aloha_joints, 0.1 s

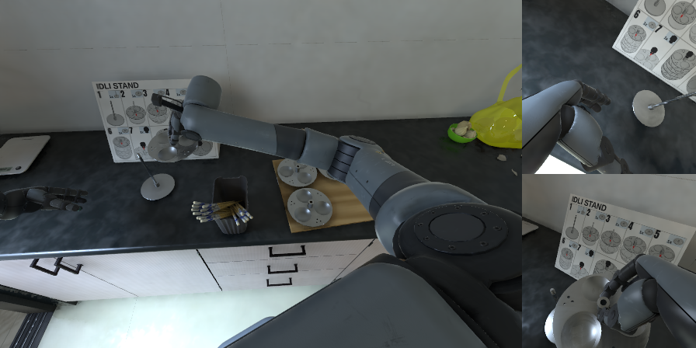R joints 50 38 -48 97 40 -64 81, 675 -21 223, 2 50 -87, 98 -17 -8, 2, tips 17 34 124, 25 60 124, 6 45 63, -14 43 56. L joints 57 71 -81 66 -40 48 -159, 625 273 149, -22 -79 -57, -81 -18 56, 96, tips 17 13 122, 29 -106 123, 6 -107 125, -18 -107 121. Torso joints 754. Camera 119 -34 653, 57 -28 -77, -44 -90 0
[0.996, 1.247, -1.419, 1.156, -0.693, 0.834, -2.784, 1.00, 0.017, 0.013, 0.122, 0.029, -0.106, 0.123, 0.006, -0.107, 0.125, -0.018, -0.107, 0.121, 0.871, 0.655, -0.834, 1.686, 0.698, -1.119, 1.412, 0.02, 0.017, 0.034, 0.124, 0.025, 0.060, 0.124, 0.006, 0.045, 0.063, -0.014, 0.043, 0.056, 0.754]

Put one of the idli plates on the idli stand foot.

[0.995, 1.248, -1.419, 1.156, -0.693, 0.834, -2.784, 1.00, 0.017, 0.013, 0.122, 0.029, -0.106, 0.123, 0.006, -0.107, 0.125, -0.018, -0.107, 0.121, 0.912, 0.591, -0.854, 1.627, 0.673, -1.127, 1.434, 0.00, 0.022, 0.052, 0.118, 0.023, 0.042, 0.117, 0.006, 0.045, 0.063, -0.014, 0.043, 0.056, 0.754]
